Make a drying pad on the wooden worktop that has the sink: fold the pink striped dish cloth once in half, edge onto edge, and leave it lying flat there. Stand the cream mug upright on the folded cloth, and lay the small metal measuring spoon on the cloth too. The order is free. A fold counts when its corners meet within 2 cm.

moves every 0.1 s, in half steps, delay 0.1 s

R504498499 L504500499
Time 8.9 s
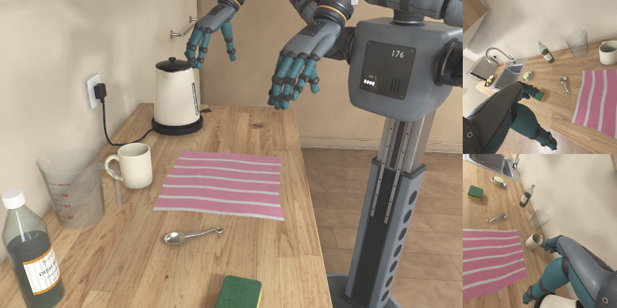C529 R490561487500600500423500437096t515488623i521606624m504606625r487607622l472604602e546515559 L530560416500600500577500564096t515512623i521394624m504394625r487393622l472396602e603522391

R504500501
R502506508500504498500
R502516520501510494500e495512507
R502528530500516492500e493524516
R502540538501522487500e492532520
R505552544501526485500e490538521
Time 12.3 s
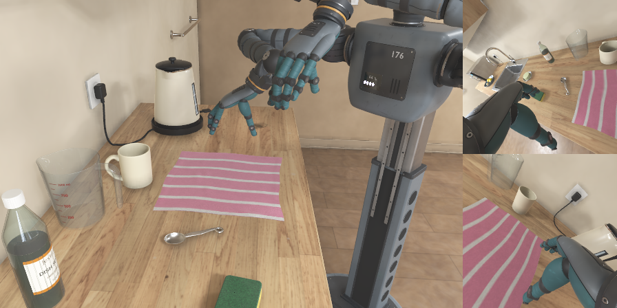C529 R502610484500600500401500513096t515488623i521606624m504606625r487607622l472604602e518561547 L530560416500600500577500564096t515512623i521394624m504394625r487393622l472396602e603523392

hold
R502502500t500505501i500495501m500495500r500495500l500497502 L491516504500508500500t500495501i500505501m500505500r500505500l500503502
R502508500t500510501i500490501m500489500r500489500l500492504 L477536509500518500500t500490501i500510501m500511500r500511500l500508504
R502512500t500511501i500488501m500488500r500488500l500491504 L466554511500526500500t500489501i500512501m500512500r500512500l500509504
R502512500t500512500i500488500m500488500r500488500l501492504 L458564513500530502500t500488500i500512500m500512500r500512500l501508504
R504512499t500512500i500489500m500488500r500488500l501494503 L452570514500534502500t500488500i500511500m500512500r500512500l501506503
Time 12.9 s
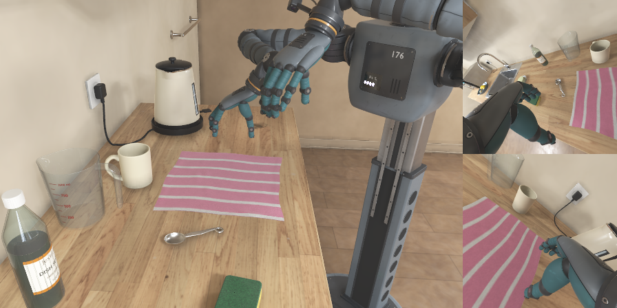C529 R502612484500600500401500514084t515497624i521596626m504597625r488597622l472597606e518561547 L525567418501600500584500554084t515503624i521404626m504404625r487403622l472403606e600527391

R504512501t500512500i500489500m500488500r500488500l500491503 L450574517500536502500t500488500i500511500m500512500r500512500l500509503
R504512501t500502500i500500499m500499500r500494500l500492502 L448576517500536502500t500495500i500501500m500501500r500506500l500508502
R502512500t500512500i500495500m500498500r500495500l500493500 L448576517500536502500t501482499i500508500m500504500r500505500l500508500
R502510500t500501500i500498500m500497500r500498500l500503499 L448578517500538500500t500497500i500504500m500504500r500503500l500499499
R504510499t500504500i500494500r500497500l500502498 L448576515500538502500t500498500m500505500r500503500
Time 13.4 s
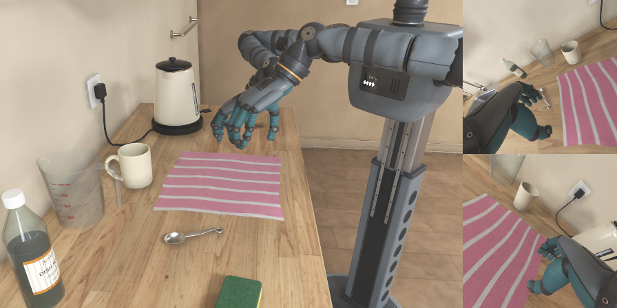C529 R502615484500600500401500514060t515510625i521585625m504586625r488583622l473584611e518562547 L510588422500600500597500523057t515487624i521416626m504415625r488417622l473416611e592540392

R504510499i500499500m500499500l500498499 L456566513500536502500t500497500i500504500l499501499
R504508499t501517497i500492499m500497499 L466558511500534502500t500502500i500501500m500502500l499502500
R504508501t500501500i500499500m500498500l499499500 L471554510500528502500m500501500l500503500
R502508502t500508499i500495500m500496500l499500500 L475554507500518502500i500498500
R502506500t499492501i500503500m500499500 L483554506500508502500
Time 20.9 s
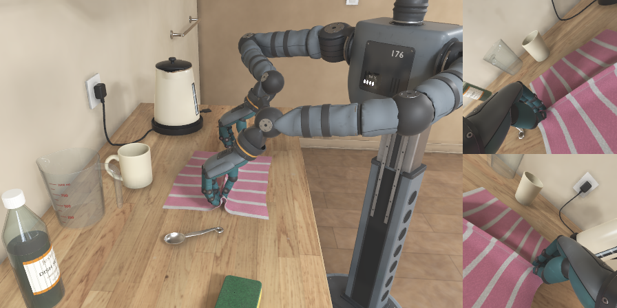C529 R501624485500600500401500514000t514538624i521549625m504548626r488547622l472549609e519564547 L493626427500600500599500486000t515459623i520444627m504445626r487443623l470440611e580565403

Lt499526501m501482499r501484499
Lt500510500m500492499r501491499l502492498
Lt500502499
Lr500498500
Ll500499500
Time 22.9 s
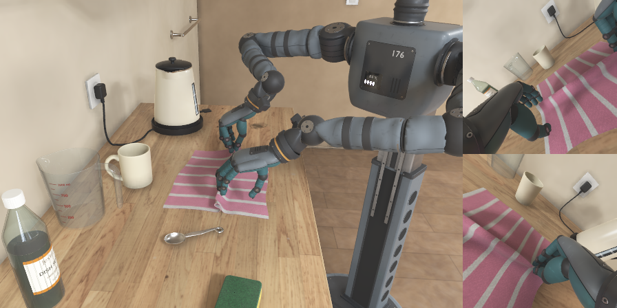C529 R502624485500600500401500513000t514538624i521549625m504548626r488547622l472549609e519564548 L504621427476597503596524487051t515486624i521420625m504421625r488420622l473418609e597569387

L506532501
L506524501
L519512502
L536508505500500500500
L542506505t501503501
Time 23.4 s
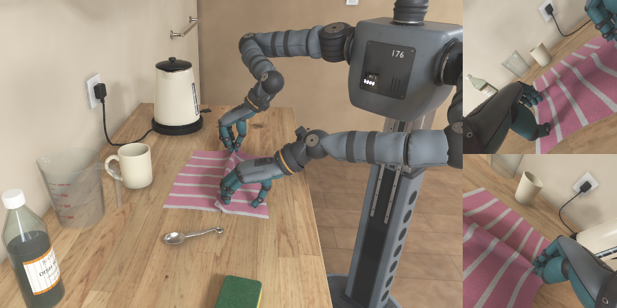C529 R501624485500600500401500514000t514538624i521549625m504548626r488547622l472549609e519564548 L507628427473596503595527487048t514483624i521420625m504421625r488420622l473418609e599574387

L544504507t501505501
L545506509t501506501
L543504509t501507501
L528500506
L513492501t501508501
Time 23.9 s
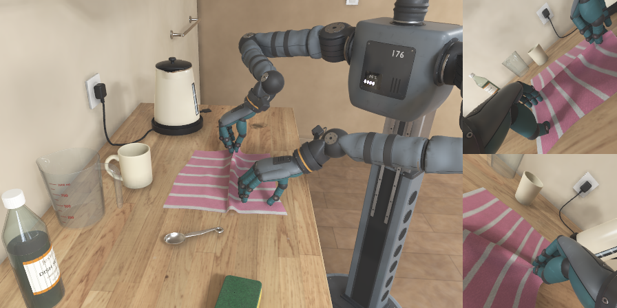C529 R501624485500600500401500513000t514538624i521549625m504548626r488547622l472549609e519564548 L516628429473596504595528487046t515482624i521420625m504421625r488420622l473418609e607576384

L500476500
L492464500t500502500
L477470499498498492500t500497500
L460484496498496482500
L448494495497494476500
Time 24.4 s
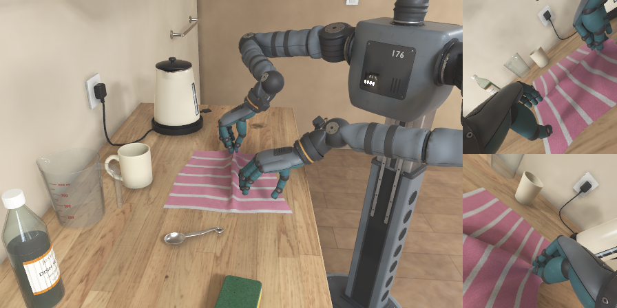C529 R501624485500600500401500513000t514538624i521549625m504548626r488547622l472549609e519564548 L516623429475597503596525487053t516489625i521420625m504421625r488420622l473418609e604572384

L445500493497494476500
L450500494498496480500
L458500497499496484500t499499499
L469500496499496488500
L477500499498498492500
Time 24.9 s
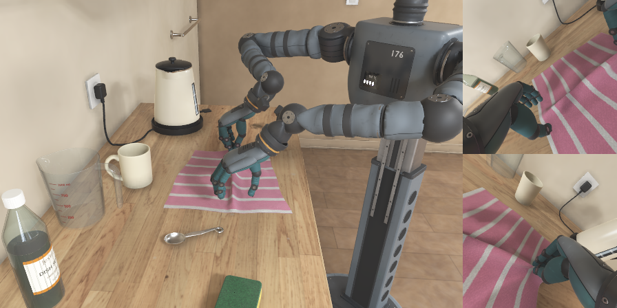C529 R501624485500600500401500514000t514538624i521549625m504548626r488547622l472549609e519564548 L502623428496600500600504491051t516486625i521420625m504421625r488420622l473418609e587563394

L489498498499498496500
hold
hold
hold
L502514502
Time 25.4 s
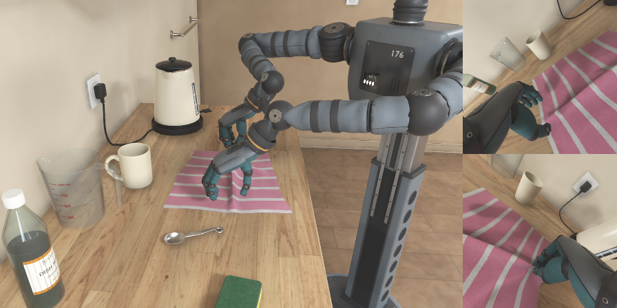C529 R501624485500600500401500513000t514538624i521549625m504548626r488547622l472549609e519564547 L499623427500600500600500493050t515486624i521420625m504421625r488420622l473418609e584563398

L500528502
L500532500
L502526500
L504520501
L504516499
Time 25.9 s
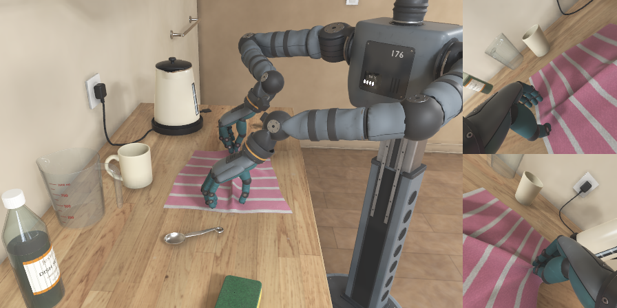C529 R501624485500600500401500513000t514538624i521549625m504548626r488547622l472549609e519564548 L498629427500600500600500493050t515486624i521420625m504421625r488420622l473418609e583566400

L504508499
hold
hold
Lt500497500i500503500m500502500r500503500l500502500
Lt500495500i500505500m500505500r500505500l500504500
Lr500505500l500504500
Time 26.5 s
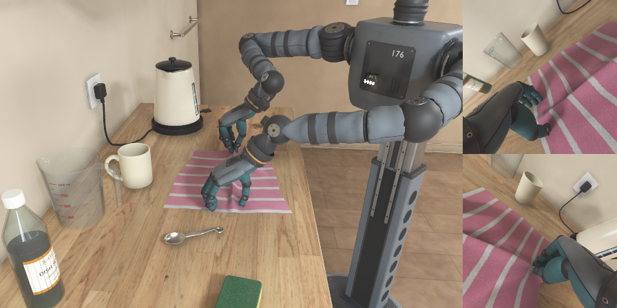C529 R501624485500600500401500514000t514538624i521549625m504548626r488547622l472549609e519564547 L498630428499600500600501493049t515486624i521421625m504422625r488420622l473418609e583567400

Lt500496500i500505500m500505500r500505500l500504500
Lt500496500i500505500m500505500r500505500l500504500
Li500505500r500505500l500505500
Lt500496500i500505500m500505500r500505500l500505500
Lt500496500i500505500m500505500r500505500l500505500
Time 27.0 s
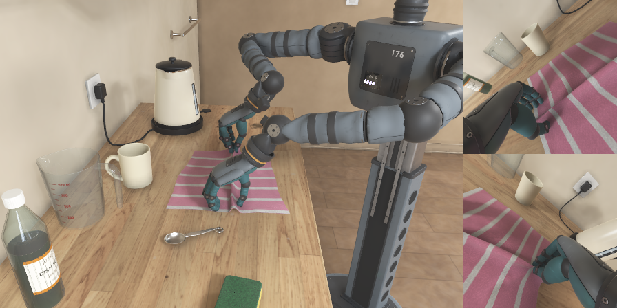C529 R501624485500600500401500513000t514538624i521549625m504548626r488547622l472549609e519564547 L498630428499600500600501493038t515480624i521427625m504429625r488429622l472425609e583567400

Lt500496500i500505500r500505500l500505500
Lt500496500i500505500m500505500r500505500l500505500
Lt500496500i500505500m500505500r500505500l500505500
Lt500496500i500506500m500505500r500505500l500505500
Lt500495500i500506500m500505500r500505500l500505500
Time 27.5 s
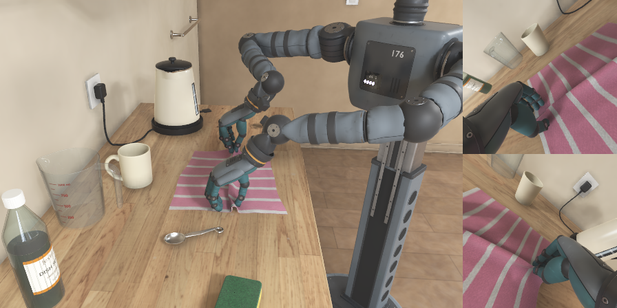C529 R501624485500600500401500513000t514538624i521549625m504548626r488547622l472549609e518564547 L498630428499600500600501493026t515476624i521433626m504436625r488436622l472433609e583567400

Lt500495500i500506500m500505500r500505500l500505500
Lt500495500i500506500m500505500r500505500l500505500
Lt500495500i500506500m500505500r500505500l500506500
Lt500495500i500506500m500505500r500506500l500506500
Lt500495500i500506500m500505500r500506500l500506500
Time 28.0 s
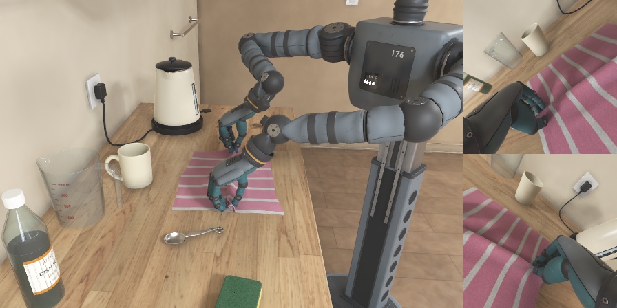C529 R501624485500600500401500514000t514538624i521549625m504548626r488547622l472549609e519564547 L498630428499600500600501493012t515470624i521442626m504444625r488444622l472441609e583567400

Lt500494500i500507500m500505500r500506500l501506500
Lt500494500i500507499m500505500r500505500l501506500
Lt500493500i500506499m500505500
Lt500493500m500504500
Lt501489497i500506498m500503499
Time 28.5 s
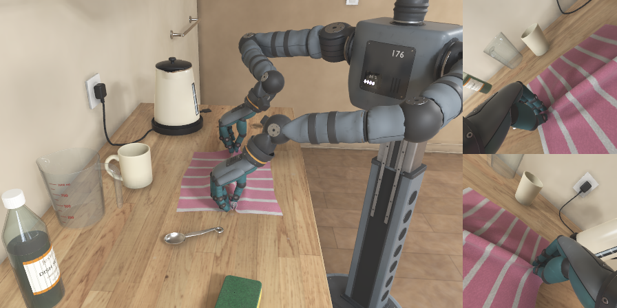C529 R502624485500600500401500513000t514538624i521549625m504548626r488547622l472549609e519564547 L498630428499600500600501493000t515465625i521449626m504451626r487452622l473450610e583567400

Lt503472489i498515494m501508496
Lt505459478i497523488m502512493
Lt506456475i496525487m502513493
hold
hold
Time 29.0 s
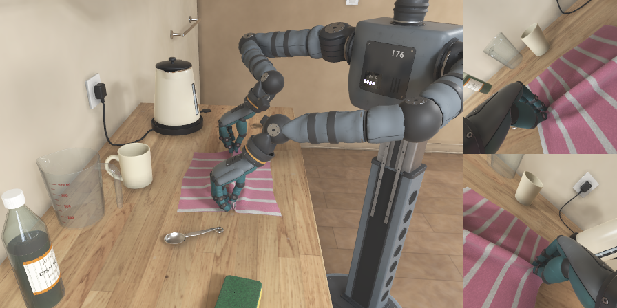C529 R501624485500600500401500514000t514538624i521549625m504548626r488547622l472549609e518564547 L498630428500600500600500493000t515462625i522451625m502453625r488453622l473451609e583567400

Lt506457475
L506504499
L506498499
L506492499
L504482499
L504472499m503512493
L504468499
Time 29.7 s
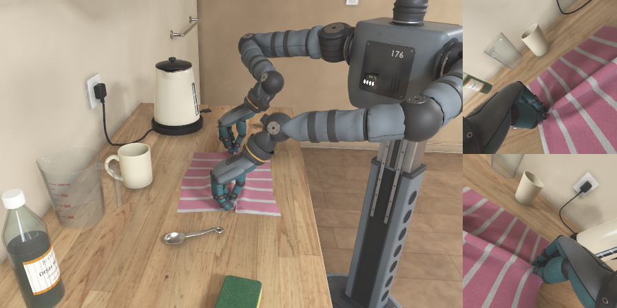C529 R501624485500600500401500513000t514538624i521549625m504548626r488547622l472549609e519564547 L498628428500600500600500493000t514461625i521451625m502453626r488453622l473451609e583566399

L504478501
hold
Lt506457475
hold
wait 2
R506480509500486500500 L518480508500494500500
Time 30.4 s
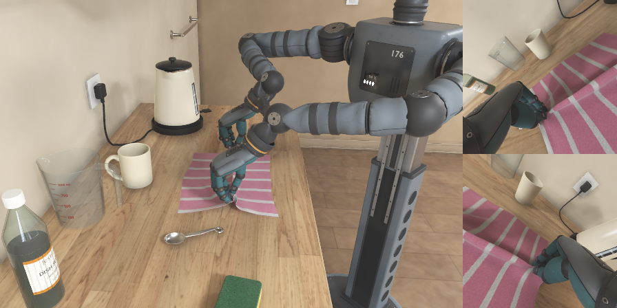C529 R501624485500600500401500514000t514538624i521549625m504548626r488547622l472549609e519564548 L498624428500600500600500493000t515461625i522451625m504452626r488453622l473451609e583564399

R508460517500472500500 L534460517500486500500
R512450526500468500500 L550448526500480500500
R512450528500472498500 L560450530500476498500
R509458525501478494500 L553458530501476494500
R506466519502480491500 L546468525502478489500
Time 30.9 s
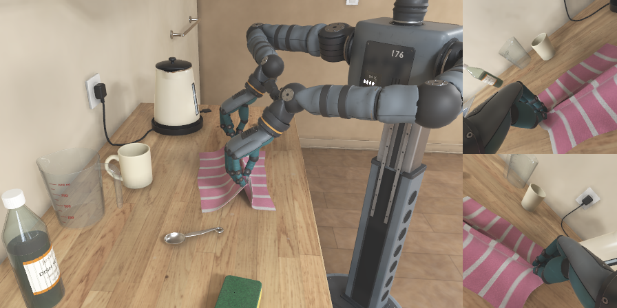C529 R503614490501600500400501492000t514538624i521549625m504548626r488547622l472549609e527557559 L507614433500600500600500507000t515461625i522451625m504452626r488453622l473451609e586557394

R504470518502476489500 L551472528501478487500
R504468520502472489500 L558468535502474489500
R507464523502470489500 L566464539504470489500
R509462523504470489500 L568464541504468489500
R510462518504468491500 L566464543504470489500
